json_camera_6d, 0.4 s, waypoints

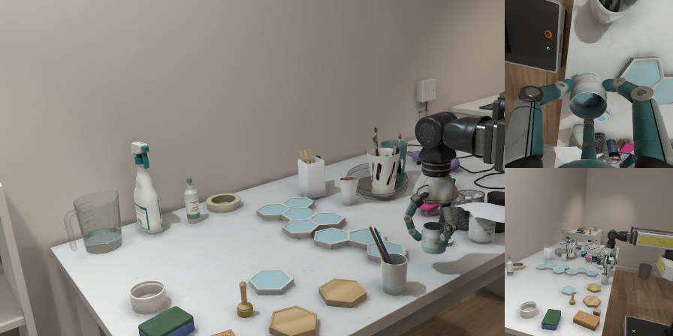R 410 153 1168, 7 95 30, -30 -27 92, 48, tips 0 -33 146, 27 16 146, -27 16 146. Camera 615, -8 -95 -30
{"arm": {"position": [0.410, 0.153, 1.168], "rotation": [-0.952, 0.156, -0.263, -0.298, -0.271, 0.915], "gripper": 0.048, "thumb": [0.000, -0.033, 0.146], "index": [0.027, 0.016, 0.146], "middle": [-0.027, 0.016, 0.146]}}

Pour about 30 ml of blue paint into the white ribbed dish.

{"arm": {"position": [0.405, 0.149, 1.169], "rotation": [-0.952, 0.156, -0.263, -0.298, -0.271, 0.915], "gripper": 0.033, "thumb": [0.000, -0.025, 0.143], "index": [0.018, 0.011, 0.142], "middle": [-0.017, 0.010, 0.142]}}
